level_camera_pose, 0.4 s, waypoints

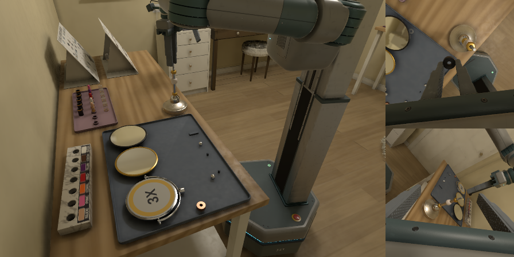R -10 307 1260, 20 33 -92, -57 -72 -39, 128. L -84 355 960, 0 100 -1, 37 1 93, 26. Base. Camera 614, 0 58 81, 100 0 0
R497577565520533408443428461128 L479589490500600499537501593026 B500500500

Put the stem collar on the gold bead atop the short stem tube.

L481591506501600499543501590000
